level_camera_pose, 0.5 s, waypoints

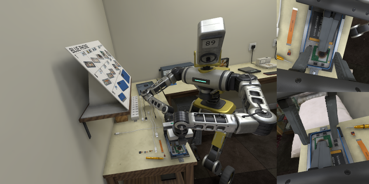R 115 582 547, 4 47 -88, -100 0 -4, 0. L 119 563 527, -1 95 31, 100 0 4, 50. Base. Camera 612, -7 41 91, 99 17 0
R529645387504547412400500496000 L530641382499595531600500504050 B500500500

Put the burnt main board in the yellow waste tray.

R529645386504547412400500496000
